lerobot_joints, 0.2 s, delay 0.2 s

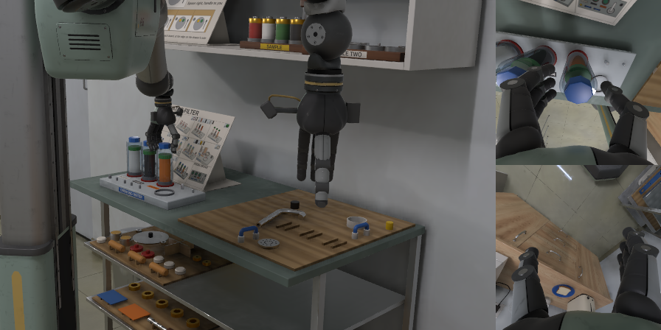R joints 116 53 -127 116 -70 7 59, 467 -300 363, 0 0 -100, 0 100 0, 126, tips 0 -75 145, 23 74 147, 0 74 147, -23 74 147. L joints -5 41 100 47 -6 -89 51, 16 843 168, 3 -1 -100, 79 -61 3, 72, tips 0 45 145, 23 -43 146, 0 -44 147, -23 -44 147. Torso joints 947. Base. Camera 389 -1231 614, -4 97 -23, 100 4 2
{"right_j1.pos": 115.9, "right_j2.pos": 53.1, "right_j3.pos": -126.5, "right_j4.pos": 115.6, "right_j5.pos": -69.9, "right_j6.pos": 7.3, "right_j7.pos": 58.9, "right_grip.pos": 100, "right_thumb_x.pos": 0.0, "right_thumb_y.pos": -75.3, "right_thumb_z.pos": 145.1, "right_index_x.pos": 23.0, "right_index_y.pos": 73.7, "right_index_z.pos": 146.7, "right_middle_x.pos": 0.0, "right_middle_y.pos": 73.7, "right_middle_z.pos": 146.7, "right_ring_x.pos": -23.0, "right_ring_y.pos": 73.7, "right_ring_z.pos": 146.7, "left_j1.pos": -4.9, "left_j2.pos": 41.1, "left_j3.pos": 100.0, "left_j4.pos": 47.2, "left_j5.pos": -6.1, "left_j6.pos": -89.0, "left_j7.pos": 50.8, "left_grip.pos": 57, "left_thumb_x.pos": 0.0, "left_thumb_y.pos": 45.4, "left_thumb_z.pos": 144.8, "left_index_x.pos": 23.0, "left_index_y.pos": -43.4, "left_index_z.pos": 146.4, "left_middle_x.pos": 0.0, "left_middle_y.pos": -44.5, "left_middle_z.pos": 146.7, "left_ring_x.pos": -23.0, "left_ring_y.pos": -44.1, "left_ring_z.pos": 146.5, "t1.pos": 947.5, "forward.pos": 0.0, "left.pos": 0.0, "turn_left.pos": 0.0}

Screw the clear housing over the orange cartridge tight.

{"right_j1.pos": 115.9, "right_j2.pos": 53.1, "right_j3.pos": -126.5, "right_j4.pos": 115.6, "right_j5.pos": -69.9, "right_j6.pos": 7.3, "right_j7.pos": 58.9, "right_grip.pos": 100, "right_thumb_x.pos": 0.0, "right_thumb_y.pos": -75.3, "right_thumb_z.pos": 145.1, "right_index_x.pos": 23.0, "right_index_y.pos": 73.6, "right_index_z.pos": 146.8, "right_middle_x.pos": 0.0, "right_middle_y.pos": 73.6, "right_middle_z.pos": 146.8, "right_ring_x.pos": -23.0, "right_ring_y.pos": 73.6, "right_ring_z.pos": 146.8, "left_j1.pos": -1.5, "left_j2.pos": 41.3, "left_j3.pos": 95.6, "left_j4.pos": 47.4, "left_j5.pos": 20.3, "left_j6.pos": -87.8, "left_j7.pos": 78.9, "left_grip.pos": 57, "left_thumb_x.pos": 0.0, "left_thumb_y.pos": 45.5, "left_thumb_z.pos": 144.8, "left_index_x.pos": 23.0, "left_index_y.pos": -43.7, "left_index_z.pos": 146.4, "left_middle_x.pos": 0.0, "left_middle_y.pos": -44.7, "left_middle_z.pos": 146.7, "left_ring_x.pos": -23.0, "left_ring_y.pos": -44.3, "left_ring_z.pos": 146.5, "t1.pos": 947.5, "forward.pos": 0.0, "left.pos": 0.0, "turn_left.pos": 0.0}
